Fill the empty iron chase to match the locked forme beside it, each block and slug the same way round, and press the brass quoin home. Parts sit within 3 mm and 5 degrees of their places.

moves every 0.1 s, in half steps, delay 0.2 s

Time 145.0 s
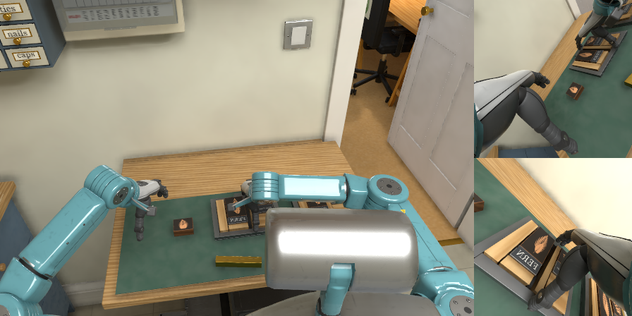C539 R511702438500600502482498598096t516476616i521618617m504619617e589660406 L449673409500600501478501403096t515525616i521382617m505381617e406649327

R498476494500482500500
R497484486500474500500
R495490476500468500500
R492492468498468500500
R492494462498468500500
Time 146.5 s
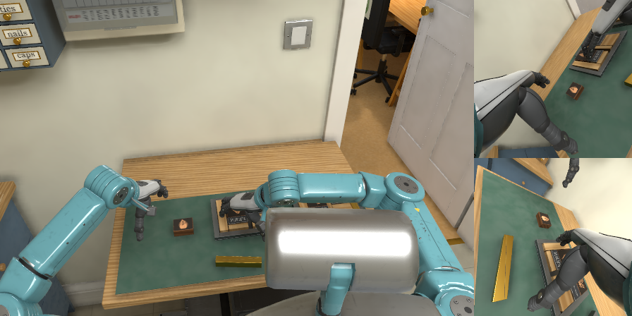C539 R505694415500600501420499560096t516476616i521619617m504619617e597659407 L449673409500600501477501403096t515525616i521382617m505381617e406649327

R492504466500468502500
R492504466498468500500
R492504466498468500500e500504500
R492506466500468500500
R492508468500468500500
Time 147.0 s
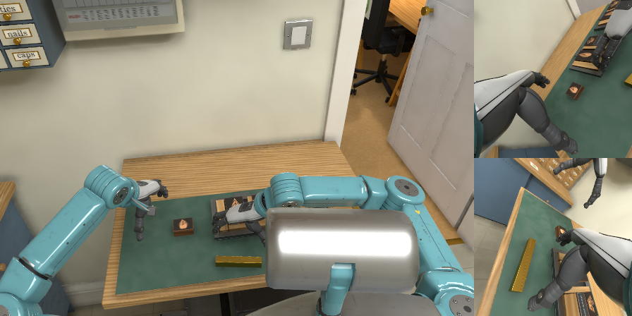C539 R503695406499600501406499534096t516476616i521619617m504619617e598662407 L449673409500600501478501403096t515525616i521382617m505381617e406649327

R495508472500470500500
R495506476500474502500
R497506480500482502500
R497504486500488500500
R498502492
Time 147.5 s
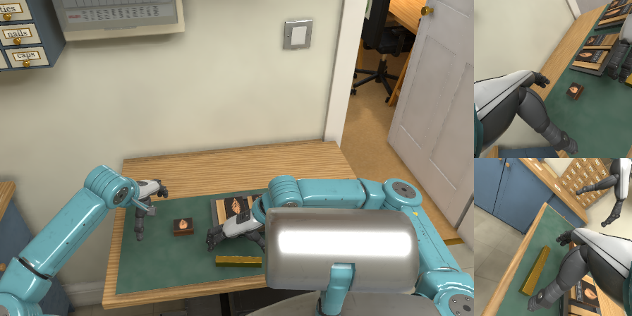C539 R502696398498600501400498508096t516476616i521619617m504619617e597664407 L449673409500600501478501403096t515525616i521382617m505381617e406649327

hold
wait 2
R500502500
R500504500498498500500
R500508500
R500510500
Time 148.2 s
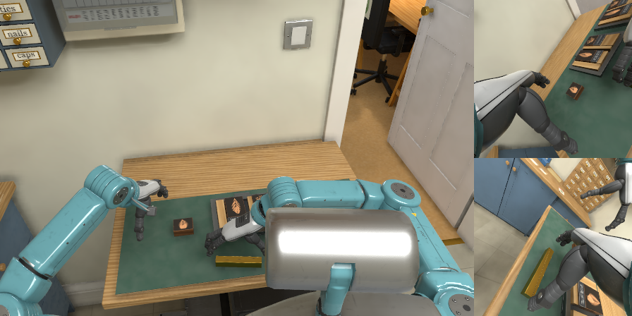C539 R501697397498600501400498504096t516476616i521619617m504619617e596665407 L449673409500600501477501403096t515525616i521382617m505381617e406649327

R500512498
R500512498
R500512498
R500512500
R500512500500498500500
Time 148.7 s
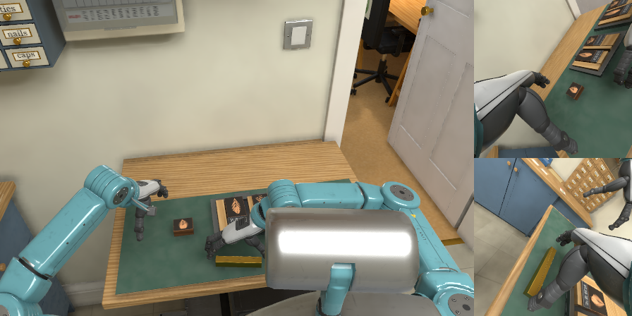C539 R501700396498600500400498503096t516476616i521619617m504619617e596667407 L449673409500600501477501403096t515525616i521382617m505381617e406649327

R500512500
R500512500
R500512498
R500512498
R500512500
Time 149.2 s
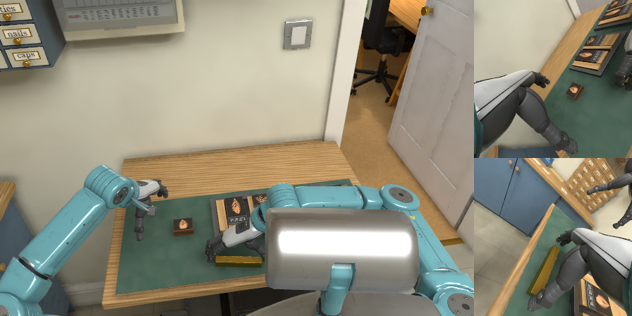C539 R501703396498600500400498502096t516476616i521619617m504619617e597669407 L449673409500600501478501403096t515525616i521382617m505381617e406649327

R500510500
R500506500
R500504500
hold
hold
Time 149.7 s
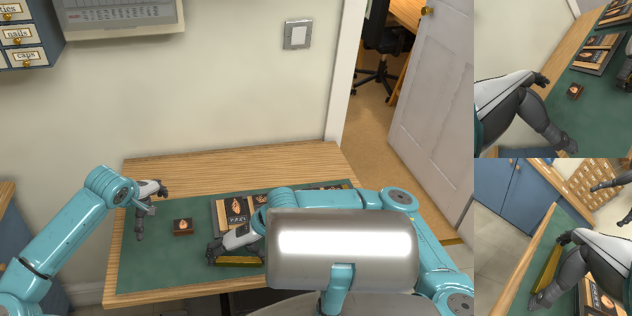C539 R501705396498600500400498502096t516476616i521619617m504619617e597670406 L449673409500600501478501403096t515525616i521382617m505381617e406649327

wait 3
R500498500
R502498502
R502498502
R502498502
R502498502
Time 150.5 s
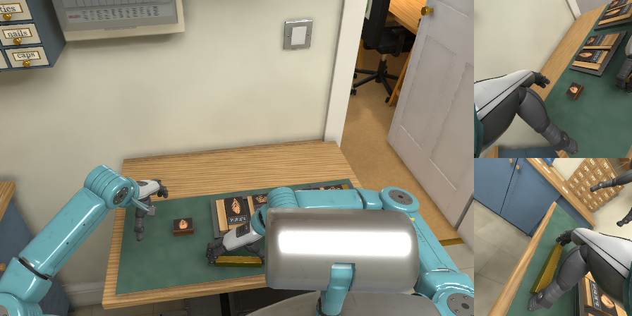C539 R501706396498600500400498502096t516476616i521619617m504619617e597671406 L449673409500600501477501403096t515525616i521382617m505381617e406649327

hold
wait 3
R500500502
hold
hold
hold
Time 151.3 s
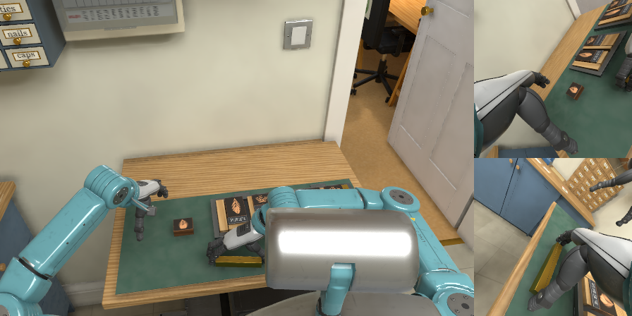C539 R502705396498600500400498502096t516476616i521619617m504619617e598670406 L449673409500600501478501403096t515525616i521382617m505381617e406649327

Rt500505503i500493504m500495504
Rt500511506m500489507
Ri500493504
Rt500502502i500499500m500495503
Rt500502500i500495502m500498500
Rt500513503i499488504m500494500
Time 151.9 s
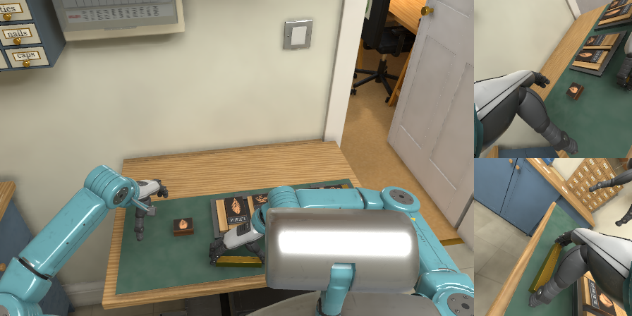C539 R502705397498600500400498502096t515480619i521614620m504612623e598670406 L449673409500600501477501403096t515525616i521382617m505381617e406649327

R500502500t501525505i499481505m500491500
Rt501527506i499480505m500490501
Rt501527506i499479506m500488503
Rt500528505
hold
Rm500488502
hold
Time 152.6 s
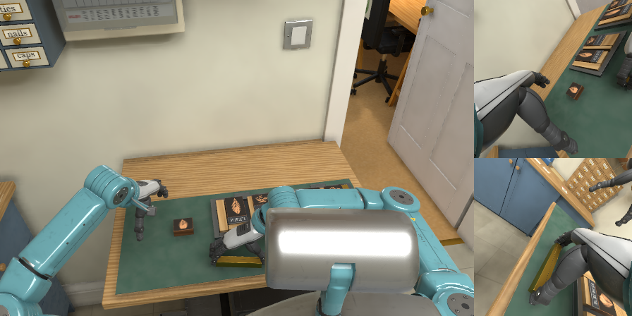C539 R502705397498600500400498502096t516483620i521612620m504611623e598670406 L449673409500600501477501403096t515525616i521382617m505381617e406649327

hold
R500498500t499526505i500477506
R500494500
R498490500
R498488500
R500490500t499525505i499478506
R500492500
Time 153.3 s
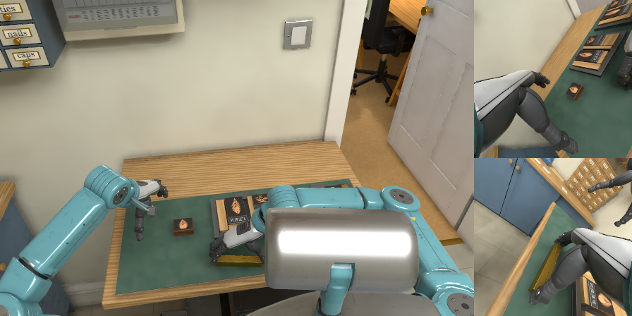C539 R502704397498600500400498502096t516483620i522613620m504612623e597670407 L449673409500600501478501403096t515525616i521382617m505381617e406649327

hold
Rt500524505i499479506m500488502
hold
hold
hold
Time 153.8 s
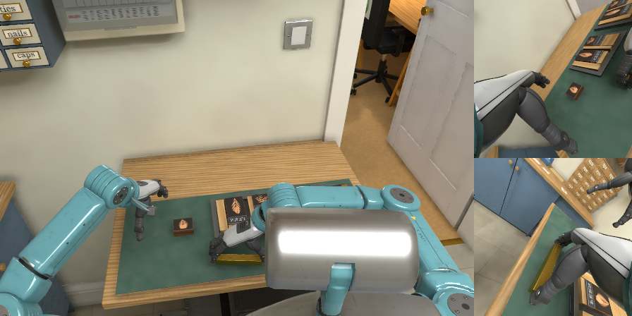C539 R502703397498600500400498502096t515482620i521612621m504611623e597669407 L449673409500600501477501403096t515525616i521382617m505381617e406649327

R504492502500502500500t499523504i500481505m500490501
R506484504500506500500
R512478505500510500500
R516476507500512500500t499523505i499479506m500488502
R519480511500516500500t499525505i499478506e520482501
R521488513500520500500i499477506m500487502
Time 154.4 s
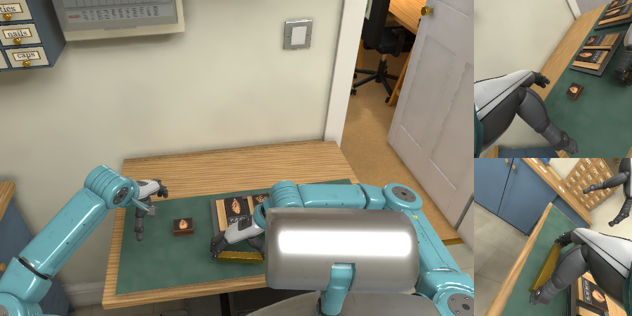C539 R503700397498600500400498506096t515483620i522613620m504612623e598668407 L449673409500600501477501403096t515525616i521382617m505381617e406649327

R525494513500522500500t500526505i499478506m500488502
R525496515500524500500
R525496517500522500500
R523496519500522500500
R523496521500522500500t500525505
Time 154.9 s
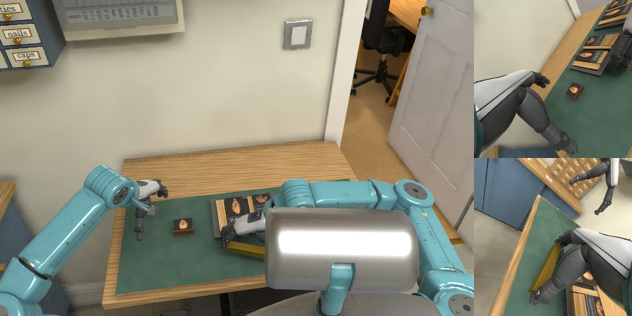C539 R509697401498600501403498525096t515483620i521612621m504612623e604665407 L449673409500600501477501403096t515525616i521382617m505381617e406649327

R523498521500522500500
R523498521500522500500
R523498521500524500500t500524505i499479506
R523498523500524500500
R523498523500522498500
